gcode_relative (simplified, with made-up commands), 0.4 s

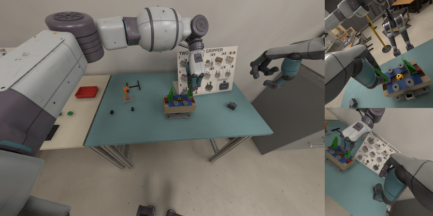R 614 -298 300, 0 0 -100, 90 43 0, 13, tips 24 34 133, 26 82 135, 9 54 93. L 659 -52 195, -4 -4 -100, 94 35 -5, 3, tips 22 -41 152, 24 -74 154, 9 -56 78. Base. Head 11 51. Camera 202 14 561, 62 12 -77, 18 -98 0

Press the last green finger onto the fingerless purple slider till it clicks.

T1 G91 G1 X0.0 Y0.0 Z0.0 A0.0 B0.0 C0.0 S13.9
T2 G91 G1 X-0.2 Y0.0 Z-7.6 A-0.3 B0.2 C0.0 S0.0
